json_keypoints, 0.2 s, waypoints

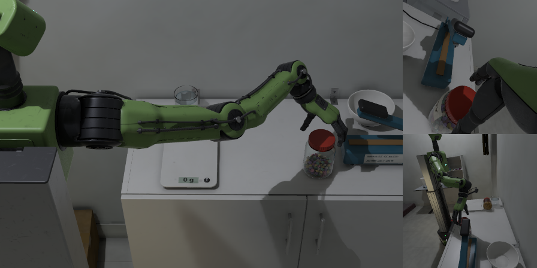R 425 -712 149, 0 0 -100, -37 -93 0, 96, tips 15 -10 124, 21 103 125, 4 103 126, -13 104 122. Camera -877 -437 1401, 72 4 -69, 3 -100 -3
{"arm": {"points": [425.4, -712.4, 269.4, 446.0, -658.0, 149.5, 403.5, -765.9, 149.3], "thumb": [15.3, -10.1, 123.7], "index": [20.9, 102.7, 125.3], "middle": [3.8, 103.3, 125.5], "ring": [-12.7, 103.7, 121.7]}}

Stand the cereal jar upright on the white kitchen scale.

{"arm": {"points": [429.9, -706.1, 292.3, 452.0, -652.3, 172.3, 406.5, -759.1, 172.2], "thumb": [15.3, -10.5, 123.8], "index": [20.9, 103.8, 125.1], "middle": [3.8, 104.4, 125.5], "ring": [-12.7, 105.2, 121.7]}}
